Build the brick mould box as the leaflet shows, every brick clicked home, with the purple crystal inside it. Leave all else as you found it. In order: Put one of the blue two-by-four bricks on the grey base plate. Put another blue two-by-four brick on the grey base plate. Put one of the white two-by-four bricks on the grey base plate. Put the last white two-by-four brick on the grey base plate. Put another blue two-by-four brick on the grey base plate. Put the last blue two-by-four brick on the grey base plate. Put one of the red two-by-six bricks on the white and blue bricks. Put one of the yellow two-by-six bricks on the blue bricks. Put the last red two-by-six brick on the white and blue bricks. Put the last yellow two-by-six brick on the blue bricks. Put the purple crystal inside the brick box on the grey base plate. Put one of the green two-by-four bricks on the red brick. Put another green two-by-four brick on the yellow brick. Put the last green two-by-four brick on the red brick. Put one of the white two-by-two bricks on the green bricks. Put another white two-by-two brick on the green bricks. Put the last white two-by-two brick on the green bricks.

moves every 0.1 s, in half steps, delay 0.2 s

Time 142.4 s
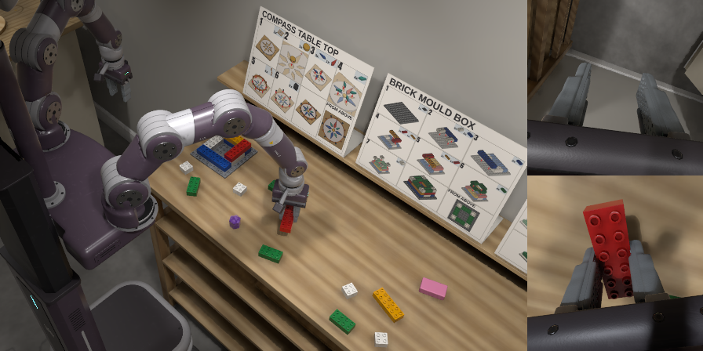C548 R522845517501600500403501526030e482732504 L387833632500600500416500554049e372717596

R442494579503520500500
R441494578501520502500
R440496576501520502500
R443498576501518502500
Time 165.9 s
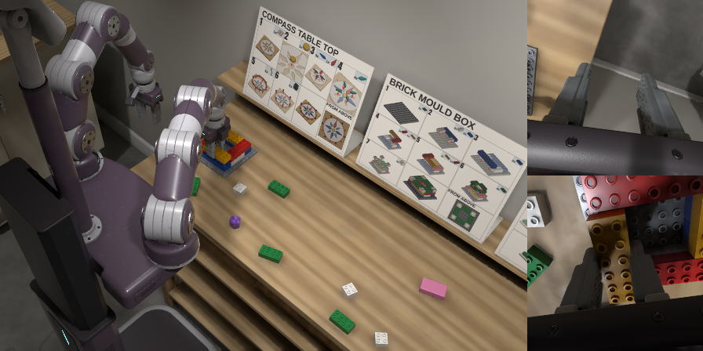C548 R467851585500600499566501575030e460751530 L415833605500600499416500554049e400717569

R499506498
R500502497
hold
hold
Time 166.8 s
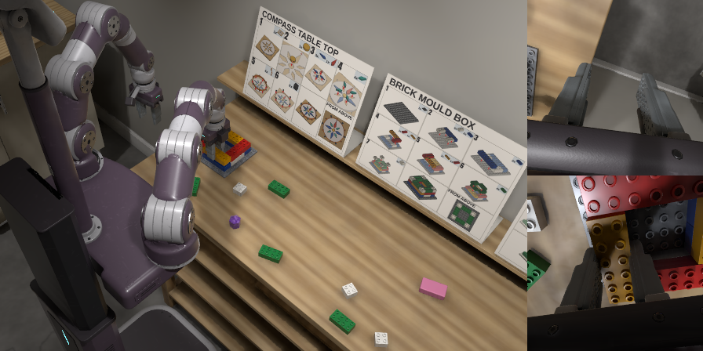C548 R467853585500600499566501575030e460753531 L415833605500600499416500554049e400717569

R500502497
R499504498
hold
R500502497
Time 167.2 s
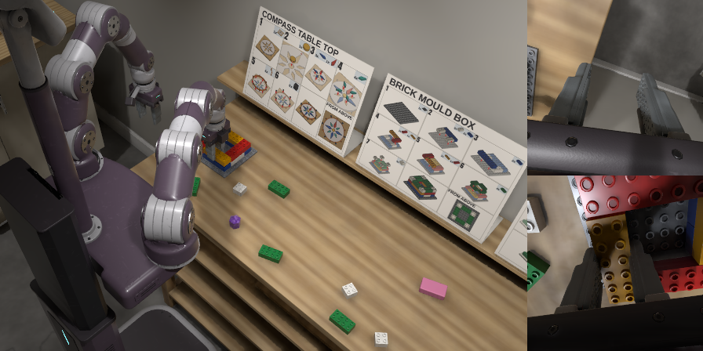C548 R467854585500600499567501575030e460754531 L415833605500600499416500554049e400717569

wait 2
R501504494
R501510494
R499516496
R499520496
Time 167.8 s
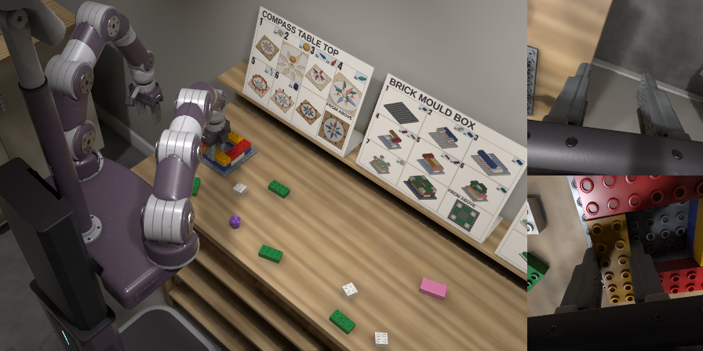C548 R467854585500600500567501575030e460754531 L415833605500600499416500554049e400717569

R501524494
R501526494
R501528494
hold
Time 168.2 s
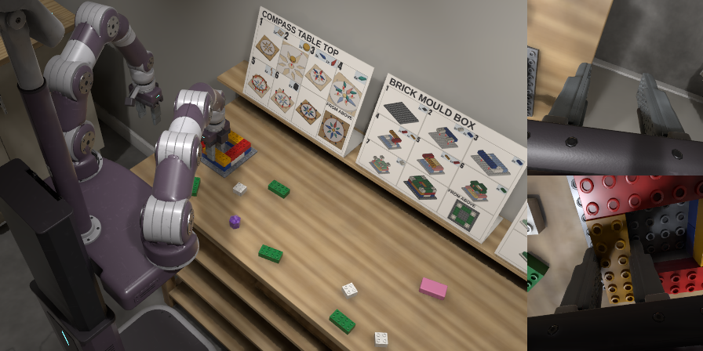C548 R467854585500600500567500575030e460755531 L414833604500600500416500554049e400718569

hold
R501524494
R501526494
hold
hold
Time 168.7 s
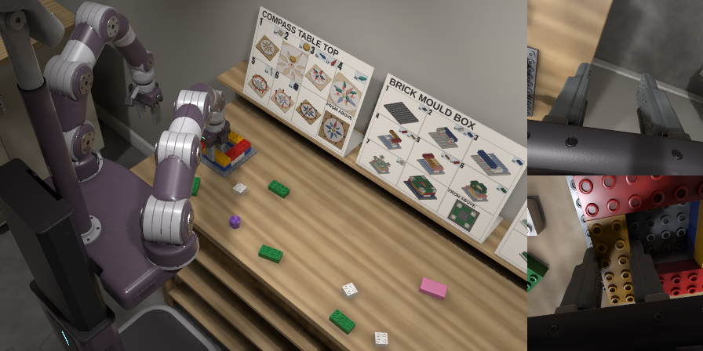C548 R467855585500600500567500575030e460755531 L414833604500600500416500554049e400718569

R501528494
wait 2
R501528494500500503500
R501530494
R501530494500500503500
R501528494500500503500
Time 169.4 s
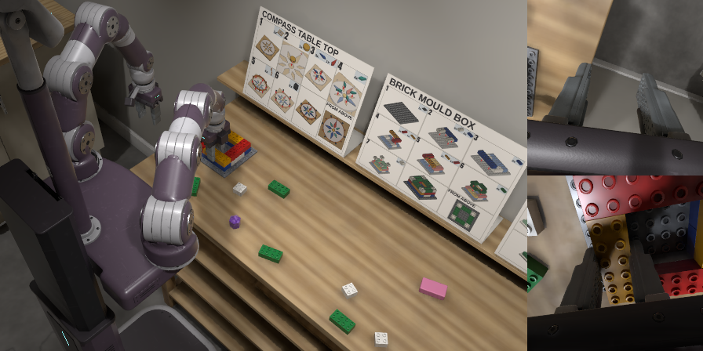C548 R467855585499600500567500575030e460755531 L414833604500600500416500554049e400718569

hold
R501530494500500503500
hold
hold
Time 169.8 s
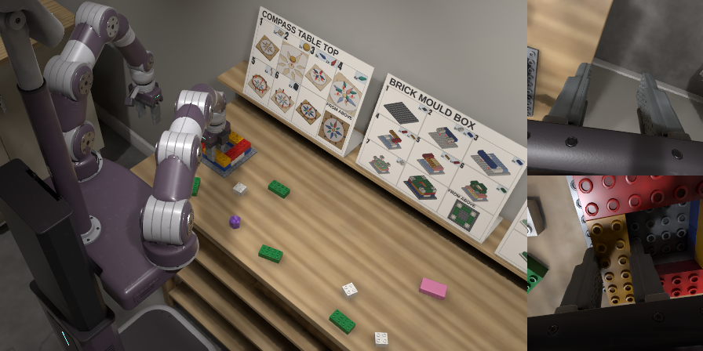C548 R467855585498600501567501574030e460755531 L414832604500600500416500554049e400718569

hold
hold
R502500499
R501500494
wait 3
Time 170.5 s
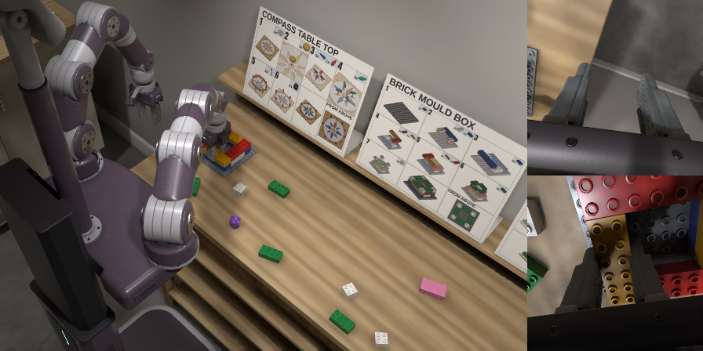C548 R468855585498600501567501574030e460754531 L415833605500600499416500554049e400718569

hold
hold
R500500497500500500515
hold
